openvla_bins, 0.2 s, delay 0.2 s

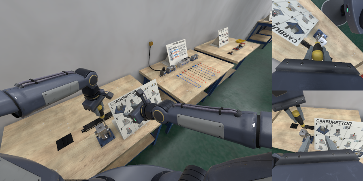R -34 104 540, -60 14 79, 62 -54 57, 54. L -195 112 564, 1 72 69, -33 65 -68, 30. Base. Camera 772, 0 -73 -69

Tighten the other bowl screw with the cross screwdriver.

128 128 128 128 128 128 126 128 128 128 128 185 182 0 128 128 128
